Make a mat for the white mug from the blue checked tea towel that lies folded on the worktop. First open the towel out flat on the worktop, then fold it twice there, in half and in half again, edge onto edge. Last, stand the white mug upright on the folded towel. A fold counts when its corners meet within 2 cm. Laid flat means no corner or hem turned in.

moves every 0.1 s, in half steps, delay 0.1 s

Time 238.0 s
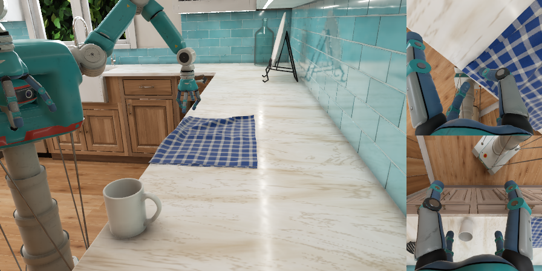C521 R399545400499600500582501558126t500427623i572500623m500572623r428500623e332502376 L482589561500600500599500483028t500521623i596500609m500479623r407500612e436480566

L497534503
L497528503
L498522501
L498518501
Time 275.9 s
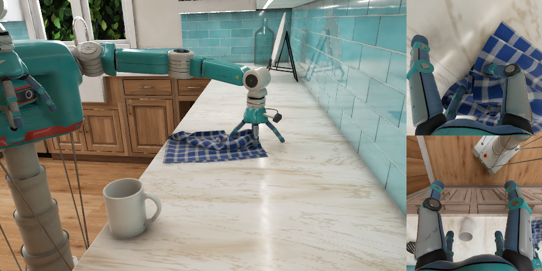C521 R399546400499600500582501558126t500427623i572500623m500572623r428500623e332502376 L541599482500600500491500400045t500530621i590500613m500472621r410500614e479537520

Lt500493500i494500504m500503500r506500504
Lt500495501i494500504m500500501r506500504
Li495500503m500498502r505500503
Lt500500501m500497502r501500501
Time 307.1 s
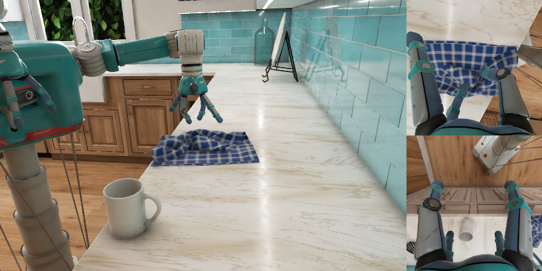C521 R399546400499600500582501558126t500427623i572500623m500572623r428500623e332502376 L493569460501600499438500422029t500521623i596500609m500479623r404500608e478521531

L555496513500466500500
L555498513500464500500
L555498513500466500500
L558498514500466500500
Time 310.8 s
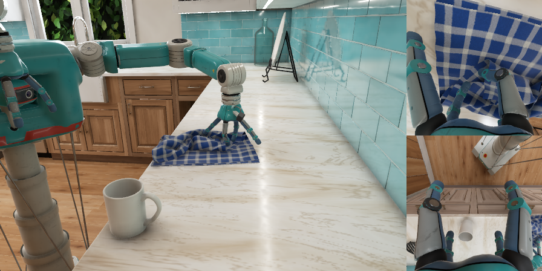C521 R399546400499600500582501558126t500427623i572500623m500572623r428500623e332502376 L520594476500600500449500414024t500519623i596500608m500481623r404500609e478529534

L498518501
L498516501
L499508503
hold
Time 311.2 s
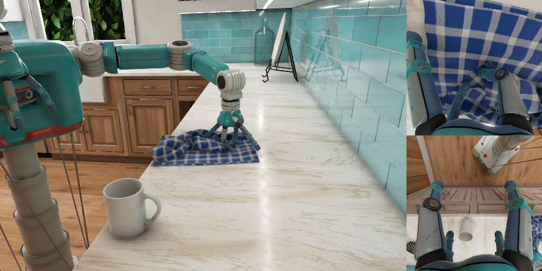C521 R399546400499600500582501558126t500427623i572500623m500572623r428500623e332502376 L520599476500600500446500416025t500519623i597500608m500481623r404500609e478531533

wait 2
Lt500496500m500504500
hold
Lt500496500
Lt500495500m500504500
Lm500504500
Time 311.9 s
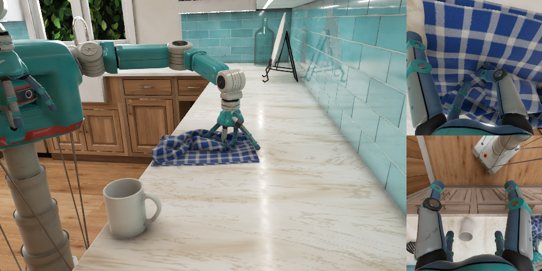C521 R399546400499600500582501558126t500427623i572500623m500572623r428500623e332502376 L520599476500600500446500416019t500516623i597500608m500484623r404500609e478531534

Lt500495500m500504500
Lt500495500m500505500
Lt500495500m500505500
Lt500499500m500506500
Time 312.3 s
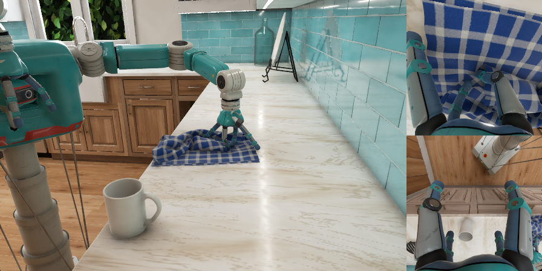C521 R399546400499600500582501558126t500427623i572500623m500572623r428500623e332502376 L520599476500600500446500416014t500513624i597500608m500486623r404500609e478531534

Lt500500499m500506499
Lm500507499
Lm500507499
Lt500495497m500507496
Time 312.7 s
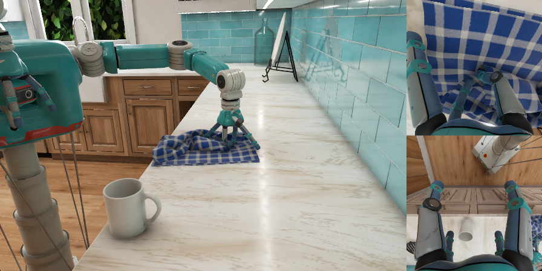C521 R399545400499600500582501558126t500427623i572500623m500572623r428500623e332502376 L520598476500600500446500416009t500512624i597500608m500490624r404500609e478531534

Lt500485492i496500503m500519487r502500502
Lt500478487i495500504m500528478r505500504
Lt500477485i495500504m500529475r507500505
Li495500504m500528476r506500505
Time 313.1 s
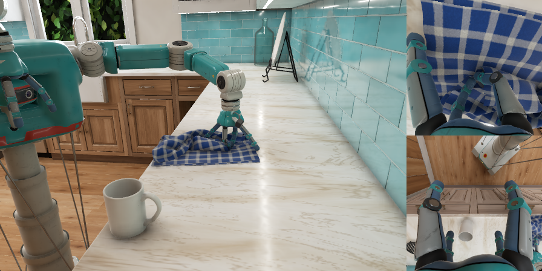C521 R399546400499600500582501558126t500427623i572500623m500572623r428500623e332502376 L520599476500600500446500416000t500508622i594500610m500495622r406500610e478531534

Li495500504r505500504
Li495500504r506500504
Li494500504
Li494500504
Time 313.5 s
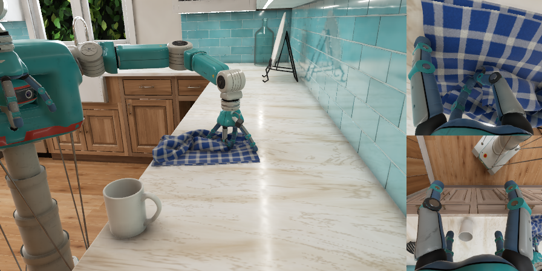C521 R399545400499600500582501558126t500427623i572500623m500572623r428500623e332502376 L520599476500600500446500416000t500508622i588500615m500495622r413500616e478531534

Li494500503r505500503
L498498501i494500503r505500503
L501488502i494500503r505500503
L501474504i494500503
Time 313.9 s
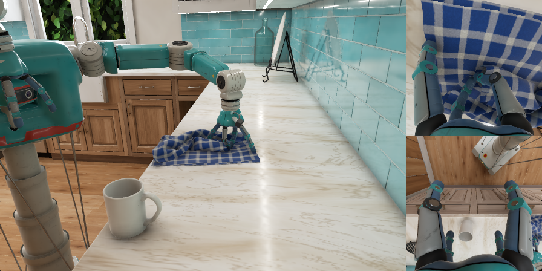C521 R399546400499600500582501558126t500427623i572500623m500572623r428500623e332502376 L519599476500600500446500416000t500508622i581500619m500495622r418500619e478531534

L505464509t500483487m500523480
L507462514
L512468521t500499502i520500487m500498504r483500488
L512474521
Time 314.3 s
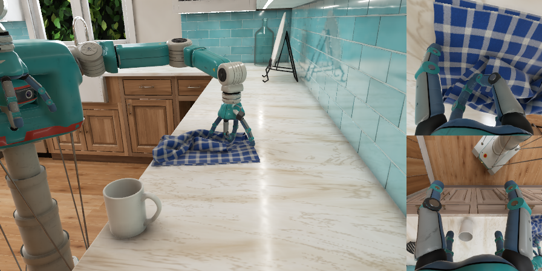C521 R399546400499600500582501558126t500427623i572500623m500572623r428500623e332502376 L521593478499600500446500416000t500506621i576500622m500499619r421500621e478529535

L507484514m500501504
Lt500496498i506500495m500505498
Lt500492496i498500502m500510494r502500502
Lt500494497i496500504m500506496r504500503
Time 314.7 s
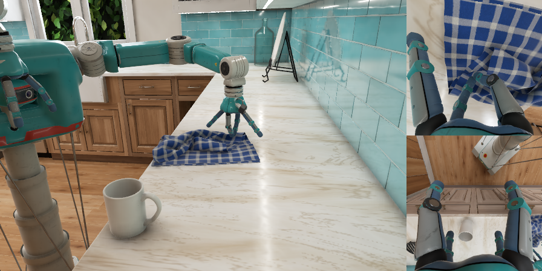C521 R399546400499600500582501558126t500427623i572500623m500572623r428500623e332502376 L522589481500600500446500416000t500507624i595500609m500497624r405500609e477527536

Lr504500504
hold
Lt500497498m500503497
Lt500506499i502500498m500493499r498500498
Lt500512499i504500496m500484500r496500496
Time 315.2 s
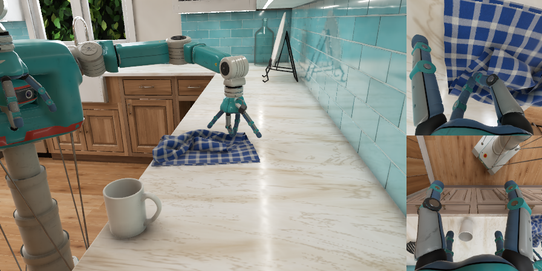C521 R399546400499600500582501558126t500427623i572500623m500572623r428500623e332502376 L522589481499600500446500416000t500506624i591500613m500496623r409500613e477527536

Lt500513500i505500496m500482501r495500496
Lt500511501m500486501
Lt500506500m500493500
hold
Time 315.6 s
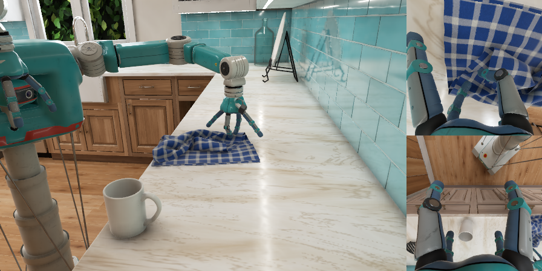C521 R399546400499600500582501558126t500427623i572500623m500572623r428500623e332502376 L522589481499600500446500416025t500519623i596500609m500481623r404500609e477527536

hold
L496508493500498500500
L489526480499496498500
L488532479499494498500
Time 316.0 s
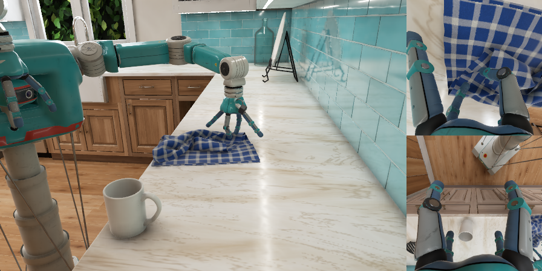C521 R399545400499600500582501558126t500427623i572500623m500572623r428500623e332502376 L522590480499600500447500415030t500522623i596500608m500479623r404500609e477527536

L491528486
L494524496
L498522501
L501514502
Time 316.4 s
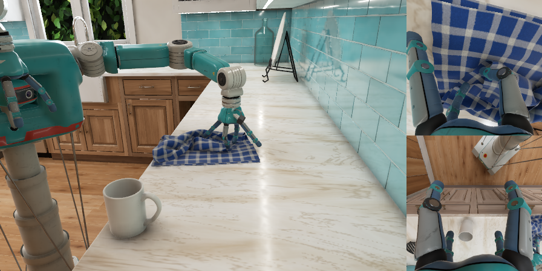C521 R399546400499600500582501558126t500427623i572500623m500572623r428500623e332502376 L520597476500600500449500414030t500522623i596500608m500479623r404500609e478531534

hold
L498502501
Lt500500501m500499501
hold
Lt500496501m500504501
Lt500495500
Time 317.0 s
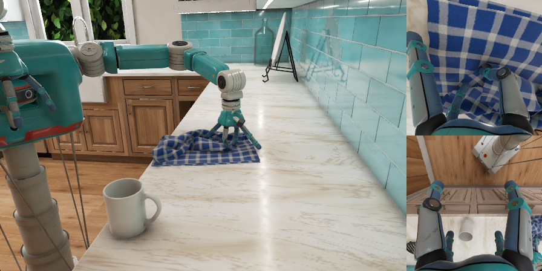C521 R399545400499600500582501558126t500427623i572500623m500572623r428500623e332502376 L520599476500600500449500414029t500521623i596500608m500479623r404500609e478532534

Lt500495500m500505500
Lt500494500m500506500
Lt500495500m500505500
Lt500495500m500505500
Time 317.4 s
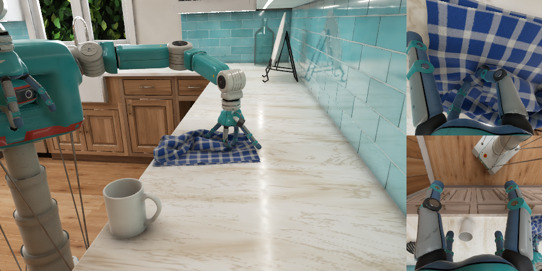C521 R399546400499600500582501558126t500427623i572500623m500572623r428500623e332502376 L520599476500600500449500414020t500516623i596500608m500483623r404500609e478532534

Lt500494500m500506500
Lt500494500m500506500
Lt500499499m500506499
Lm500507499
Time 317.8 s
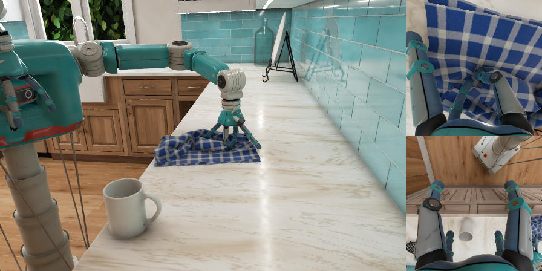C521 R399545400499600500582500558126t500427623i572500623m500572623r428500623e332502376 L520598476500600499449500414011t500511624i596500608m500487624r404500609e478532534

Lm500507499
hold
Lm500506501
Lm500507502
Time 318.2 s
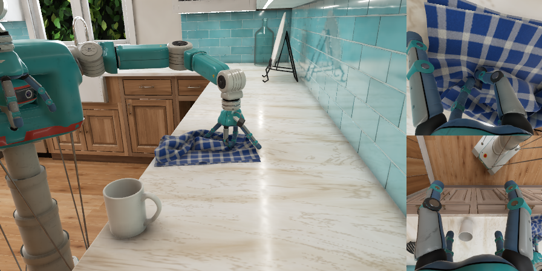C521 R399545400499600500582501558126t500427623i572500623m500572623r428500623e332502376 L520599476500600500449500414006t500512623i596500608m500493623r404500609e478532534

Lt500494498m500510497
Lt500485492i497500502m500519485r502500502
Lt500476485i495500505m500528471r505500504
Lt500476484i495500504m500530469r507500505
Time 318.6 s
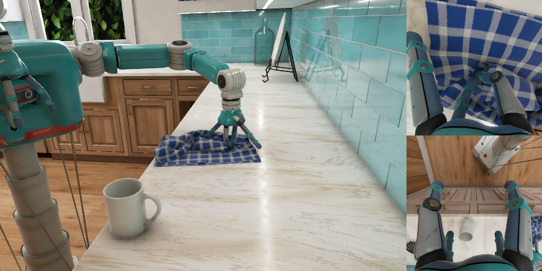C521 R399545400499600500582501558126t500427623i572500623m500572623r428500623e332502376 L520598476501600500449500414000t500511623i596500609m500498625r404500609e478531534

Li495500504m500531471r506500504
Li495500504m500531471r505500504
Li495500504r506500504
Li494500504
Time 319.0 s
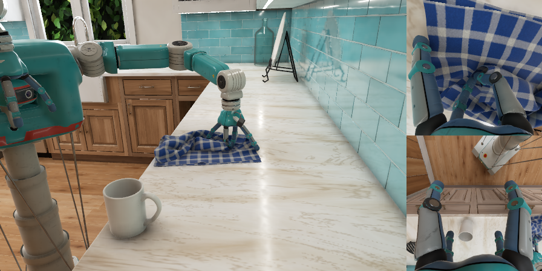C521 R399545400499600500582501558126t500427623i572500623m500572623r428500623e332502376 L520599476500600500449500414000t500508622i590500614m500496624r411500614e478532534

Li494500504r506500504
Li496500502r506500503
L501500504i496500502r506500503
L501486504i497500502
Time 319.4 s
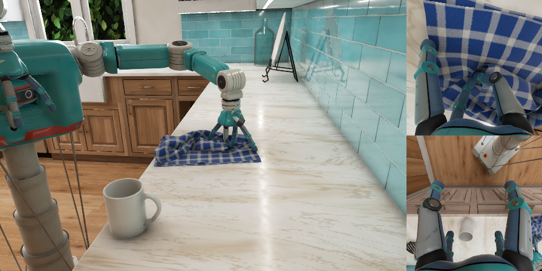C521 R399545400499600500582501558126t500427623i572500623m500572623r428500623e332502376 L520599476500600500449500414000t500508622i583500618m500496624r417500618e478532534

L502474506i496500502r505500502
L506464511r504500502
L508462516i498500501
L512468521i498500501
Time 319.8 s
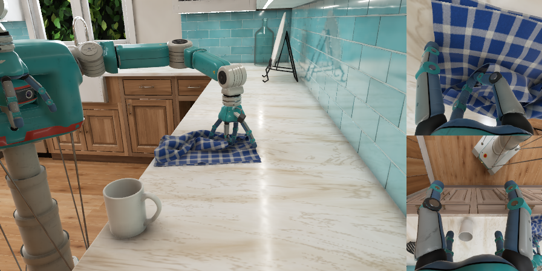C521 R399546400499600500582501558126t500427623i572500623m500572623r428500623e332502376 L521595477500600500449500414000t500508622i580500620m500496624r423500621e478530535

L512476521i498500501
L506486513
hold
hold
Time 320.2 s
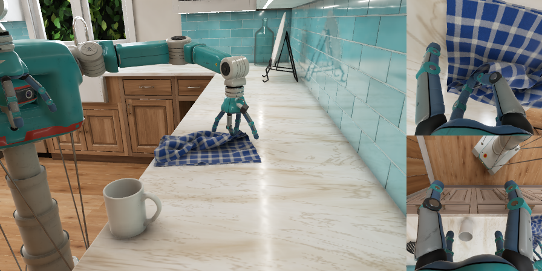C521 R399545400499600500582501558126t500427623i572500623m500572623r428500623e332502376 L523590481500600500449500414000t500508622i577500621m500496624r424500622e477527537

Li499500500
hold
Li499500500
hold
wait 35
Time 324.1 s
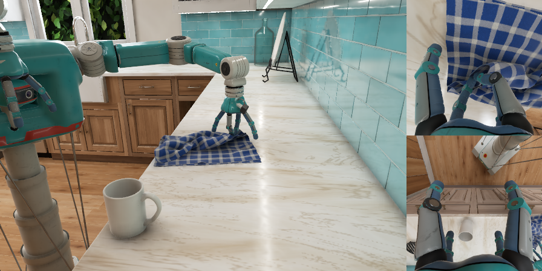C521 R399546400499600500582501558126t500427623i572500623m500572623r428500623e332502376 L523590481500600500449500414000t500508622i575500622m500496624r425500622e477527537

hold
hold
hold
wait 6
L506494511500490500500
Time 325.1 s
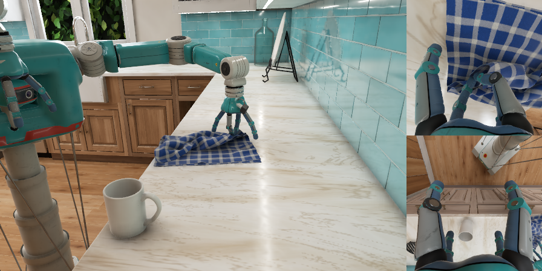C521 R399546400499600500582501558126t500427623i572500623m500572623r428500623e332502376 L523590481500600500449500414000t500508622i575500622m500496624r425500622e477527537

L512492523500482500500
L519490536500474500500
L522490545500468500500
L523492549500466500500
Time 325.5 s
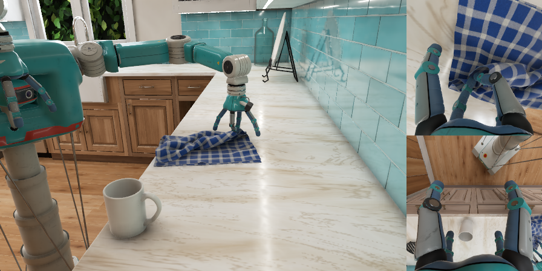C521 R399546400499600500582501558126t500427623i572500623m500572623r428500623e332502376 L526589485500600500460500408000t500508622i575500622m500496624r425500622e477526538

L523494549500468500500
L523496549500470500500
L521498548500472500500
L516498541500478500500
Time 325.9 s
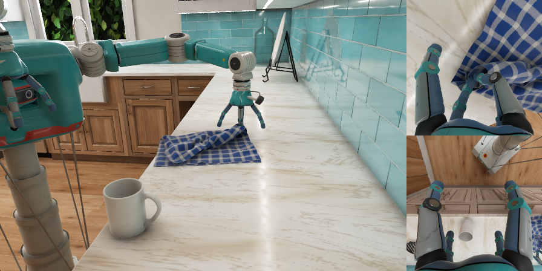C521 R399546400499600500582501558126t500427623i572500623m500572623r428500623e332502376 L531588496500600500484500401000t500508622i575500622m500496624r425500622e476525542

L514498533502482499500
L507498521
hold
hold
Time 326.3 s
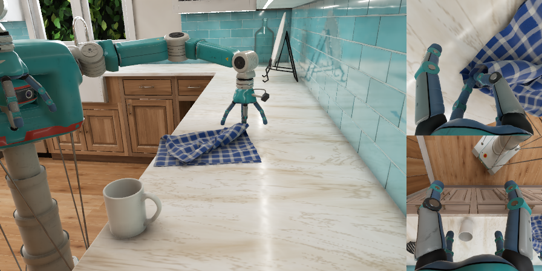C521 R399546400499600500582501558126t500427623i572500623m500572623r428500623e332502376 L534588503500600500497500400000t500508622i575500622m500496624r425500622e475524543

hold
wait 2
L497496499
hold
hold
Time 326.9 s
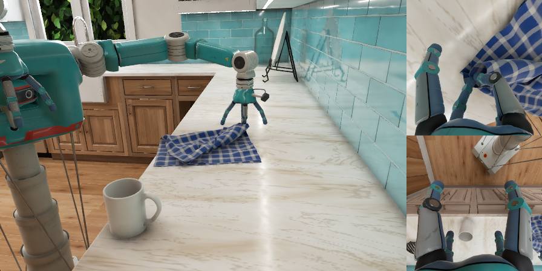C521 R399546400499600500582501558126t500427623i572500623m500572623r428500623e332502376 L534588503500600500497500400000t500508622i575500622m500496624r425500622e475524543

hold
hold
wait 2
Lm500531472
Lt500482487
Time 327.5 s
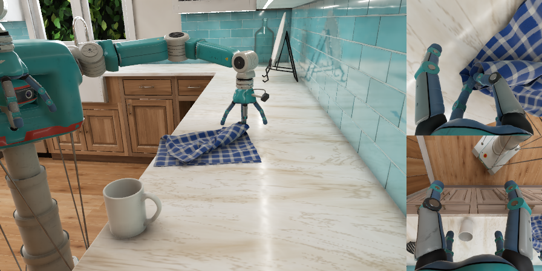C521 R399546400499600500582501558126t500427623i572500623m500572623r428500623e332502376 L534588503500600501497501400000t500506621i575500622m500495623r425500622e475524543

L501498502
hold
hold
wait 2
L501506489500498500500
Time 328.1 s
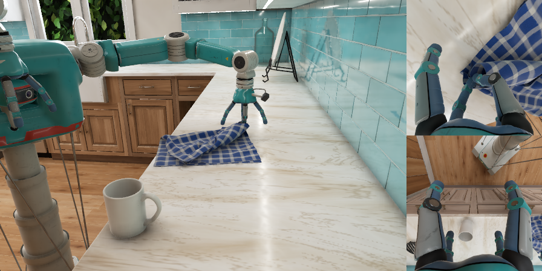C521 R399546400499600500582501558126t500427623i572500623m500572623r428500623e332502376 L534588503500600500497500400000t500505621i575500622m500496623r425500622e475524543

L500514477500496500500
L501518472500496500500
L504520473499496498500
L502518476
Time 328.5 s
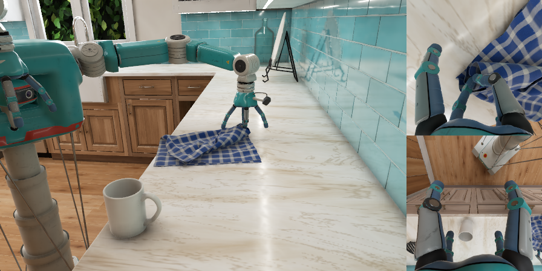C521 R399546400499600500582501558126t500427623i572500623m500572623r428500623e332502376 L534591499500600500499500400000t500505620i575500622m500496623r425500622e476527540

L501516478
L502514482500500500500
L502512487t500483488m500531473
L499506492t500490492i505500498m500521482r495500497
